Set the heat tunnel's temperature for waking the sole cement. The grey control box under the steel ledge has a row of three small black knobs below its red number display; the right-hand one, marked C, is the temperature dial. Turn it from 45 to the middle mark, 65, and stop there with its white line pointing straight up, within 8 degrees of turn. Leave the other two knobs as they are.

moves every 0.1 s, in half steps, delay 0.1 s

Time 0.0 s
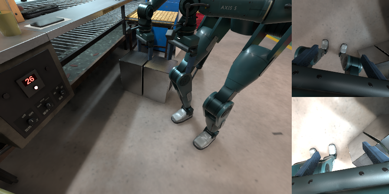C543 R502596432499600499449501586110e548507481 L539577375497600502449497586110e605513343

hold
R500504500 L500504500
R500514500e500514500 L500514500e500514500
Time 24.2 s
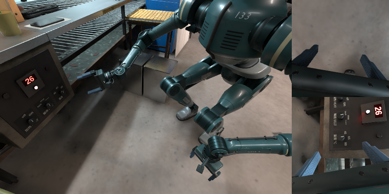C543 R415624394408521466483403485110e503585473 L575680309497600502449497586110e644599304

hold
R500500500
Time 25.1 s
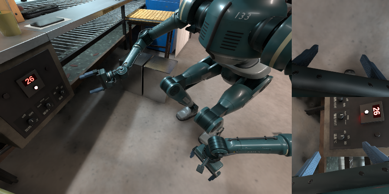C543 R417624395408521466483402485110e504584475 L575680309497600502449497586110e644599304

done
